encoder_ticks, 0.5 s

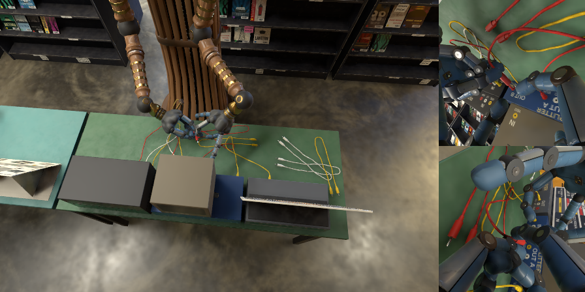R joints -26 -8 6 86 69 -51 -26, 522 125 877, 29 86 -41, 88 -7 47, 0, tips 0 16 154, 11 0 179, 0 -24 111, -10 0 179. L joints 84 -19 -49 103 33 -95 -104, 542 172 903, 37 -64 -67, -19 65 -73, 24, tips 0 22 163, 133 0 168, 0 -22 163, -135 0 166. Torso joints 588. Base. Camera 1104 346 2061, -41 -7 -91, -11 99 -3
1749,1961,2120,3029,2829,1473,1749,0,0,16,154,11,0,179,0,-24,111,-10,0,179,3002,1830,1489,3218,2427,968,869,24,0,22,163,133,0,168,0,-22,163,-135,0,166,588,0,0,2048

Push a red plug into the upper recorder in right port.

1748,1959,2118,3036,2818,1476,1766,0,0,19,151,-5,0,169,0,-26,113,5,0,169,3007,1832,1488,3220,2428,959,868,25,0,22,163,146,0,158,0,-22,163,-145,0,158,588,0,0,2048
